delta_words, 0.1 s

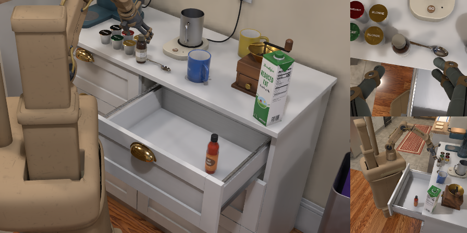R -83 805 1609, 24 86 46, 89 -1 -45, 67, tips 0 -41 122, 10 40 123, -10 40 123. Camera 1738, 3 58 82, 100 -5 0

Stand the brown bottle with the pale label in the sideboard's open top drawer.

R left 8 up 3 away 10 ccw 1 open 1t500501500i500500500m500500500
